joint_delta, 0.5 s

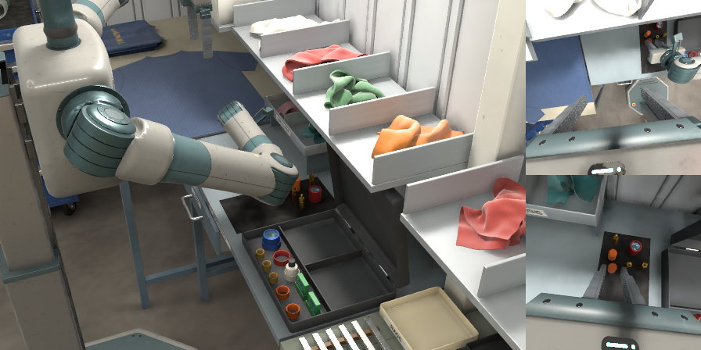R joints 57 -6 -92 84 28 -89 91, 581 173 76, 50 0 -87, 0 -100 0, 35. L joints 72 70 -47 125 101 -115 55, 439 408 417, 0 0 -100, 0 -100 0, 128. Torso joints 784. Base. Camera 7 -1286 1191, 28 77 -58, 94 -35 -2

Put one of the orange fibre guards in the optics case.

R495498497485494516496500 L500500500500500500499500 B500500500
